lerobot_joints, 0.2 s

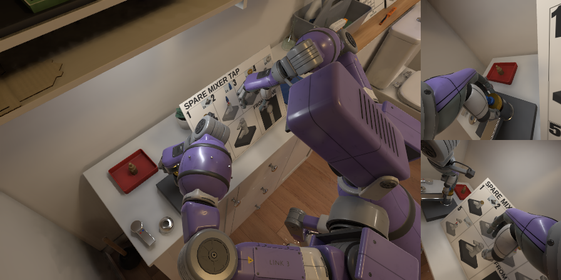R joints 147 58 -70 129 88 -95 63, 447 -157 216, 0 0 -100, 99 14 0, 38, tips 15 20 125, 24 73 125, 6 73 126, -10 41 66. L joints 147 31 -99 104 71 -94 99, 580 103 121, 0 0 -100, -87 -49 0, 35, tips 15 -21 124, 24 -70 125, 6 -71 124, -10 -40 60. Torso joints 255. Camera 308 401 825, 27 -51 -82, -89 -45 -2
{"right_j1.pos": 146.8, "right_j2.pos": 57.9, "right_j3.pos": -70.5, "right_j4.pos": 128.8, "right_j5.pos": 88.1, "right_j6.pos": -95.0, "right_j7.pos": 63.1, "right_grip.pos": 40, "right_thumb_x.pos": 15.1, "right_thumb_y.pos": 20.0, "right_thumb_z.pos": 124.7, "right_index_x.pos": 24.1, "right_index_y.pos": 73.3, "right_index_z.pos": 125.2, "right_middle_x.pos": 6.0, "right_middle_y.pos": 73.1, "right_middle_z.pos": 125.6, "right_ring_x.pos": -9.8, "right_ring_y.pos": 40.5, "right_ring_z.pos": 65.7, "left_j1.pos": 147.2, "left_j2.pos": 31.0, "left_j3.pos": -98.7, "left_j4.pos": 103.6, "left_j5.pos": 71.0, "left_j6.pos": -94.5, "left_j7.pos": 99.3, "left_grip.pos": 36, "left_thumb_x.pos": 15.3, "left_thumb_y.pos": -20.8, "left_thumb_z.pos": 124.0, "left_index_x.pos": 24.2, "left_index_y.pos": -70.2, "left_index_z.pos": 125.0, "left_middle_x.pos": 6.1, "left_middle_y.pos": -71.2, "left_middle_z.pos": 124.5, "left_ring_x.pos": -10.4, "left_ring_y.pos": -40.4, "left_ring_z.pos": 60.2, "t1.pos": 254.8}

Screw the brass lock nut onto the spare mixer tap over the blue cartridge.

{"right_j1.pos": 146.7, "right_j2.pos": 57.8, "right_j3.pos": -70.5, "right_j4.pos": 128.8, "right_j5.pos": 88.0, "right_j6.pos": -95.0, "right_j7.pos": 63.0, "right_grip.pos": 40, "right_thumb_x.pos": 15.2, "right_thumb_y.pos": 19.6, "right_thumb_z.pos": 123.8, "right_index_x.pos": 24.0, "right_index_y.pos": 73.4, "right_index_z.pos": 125.2, "right_middle_x.pos": 6.0, "right_middle_y.pos": 73.1, "right_middle_z.pos": 125.6, "right_ring_x.pos": -9.9, "right_ring_y.pos": 40.5, "right_ring_z.pos": 65.8, "left_j1.pos": 145.1, "left_j2.pos": 40.6, "left_j3.pos": -96.0, "left_j4.pos": 108.4, "left_j5.pos": 70.5, "left_j6.pos": -77.4, "left_j7.pos": 70.3, "left_grip.pos": 21, "left_thumb_x.pos": 16.3, "left_thumb_y.pos": -36.8, "left_thumb_z.pos": 121.0, "left_index_x.pos": 23.2, "left_index_y.pos": -63.2, "left_index_z.pos": 124.0, "left_middle_x.pos": 6.1, "left_middle_y.pos": -66.2, "left_middle_z.pos": 123.5, "left_ring_x.pos": -10.4, "left_ring_y.pos": -41.4, "left_ring_z.pos": 57.9, "t1.pos": 254.9}
